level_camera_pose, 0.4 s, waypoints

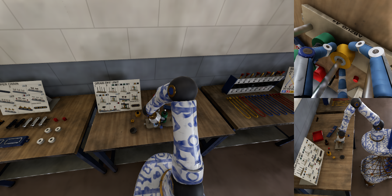R 96 707 472, 35 90 28, -94 34 9, 59, tips 0 -23 146, 20 10 147, -59 32 149. Base. Camera 1621, 0 68 73, 100 0 0
R524677368535590528406534509059t500500500i500500500m500500500 B500500500

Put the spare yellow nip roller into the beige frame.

R524677368535589528406534509058t500502502i499500500m499500501
